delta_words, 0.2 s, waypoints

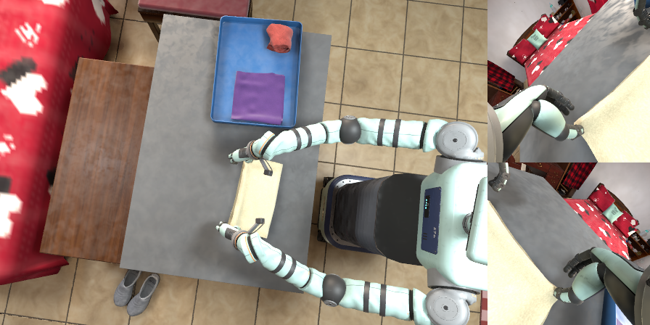R -9 1181 146, 7 99 -9, -100 7 3, 31, tips 13 18 104, 18 61 105, 3 61 105. L -49 1180 -88, 8 99 6, 96 -7 -26, 30, tips 13 -18 105, 18 -61 105, 3 -61 105. Base. Camera 2034, 0 99 12, 100 0 0

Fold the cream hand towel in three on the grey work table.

R right 9 up 14 away 3 ccw 2 tipleft 2t500500500i500500500m500501500 L right 9 up 15 near 17 cw 5 tipleft 4 close 1t500500500m500500500 B500500500
